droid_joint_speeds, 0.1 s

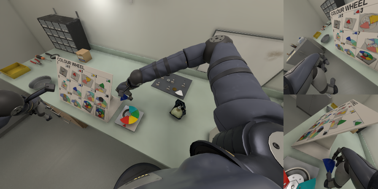R joints 97 38 -119 107 56 -40 57, 537 -103 86, -4 -3 -100, 85 52 -5, 29, tips 16 17 107, 16 77 108, 7 45 64, -10 43 57, -22 42 52. L joints 53 53 -49 122 39 -99 69, 520 259 179, 0 0 -100, -94 -34 0, 30, tips 16 -16 107, 16 -78 107, 6 -43 74, -10 -40 66, -21 -39 60. Torso joints 695. Head -24 50. Camera 120 -32 602, 59 -26 -77, -41 -91 0

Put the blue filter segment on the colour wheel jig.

[0.06, -0.08, 0.09, 0.38, -0.27, -0.76, 1.03, 0.86, 0.000, 0.000, 0.000, 0.000, 0.000, 0.000, 0.000, 0.000, 0.000, 0.000, 0.000, 0.000, 0.000, 0.000, 0.000, 0.08, -0.01, 0.04, 0.01, 0.08, -0.08, -0.03, 0.68, 0.000, 0.000, 0.000, 0.000, 0.000, 0.000, 0.000, 0.000, 0.000, 0.000, 0.000, 0.000, 0.000, 0.000, 0.000, -0.041, 0.00, 0.00]
